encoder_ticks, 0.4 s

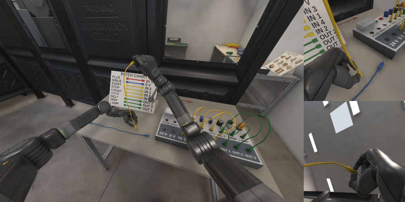R joints 61 -3 -25 61 -25 49 37, 609 88 1248, 55 78 31, -55 6 83, 0, tips 17 35 106, 19 56 108, 6 45 62, -10 43 56, -22 42 51. L joints 63 38 -66 74 105 -54 -13, 546 117 857, -30 -42 -86, -77 64 -4, 3, tips 16 -34 123, 16 -59 124, 7 -43 73, -10 -40 65, -21 -39 59. Torso joints 281. Base. Head 0 34. Camera 107 2 1385, 79 0 -61, 0 -100 0
2736,2014,1760,2740,1767,2604,2472,0,17,35,106,19,56,108,6,45,62,-10,43,56,-22,42,51,2768,2486,1293,2886,3246,1436,1902,3,16,-34,123,16,-59,124,7,-43,73,-10,-40,65,-21,-39,59,281,0,0,2048,2047,2440

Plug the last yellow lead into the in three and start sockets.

2736,2014,1760,2740,1767,2604,2472,0,19,50,98,23,41,97,6,45,62,-10,43,56,-21,42,52,2762,2487,1292,2896,3242,1443,1909,8,15,-30,125,15,-64,126,7,-43,75,-10,-40,66,-21,-39,60,281,0,0,2048,2046,2440
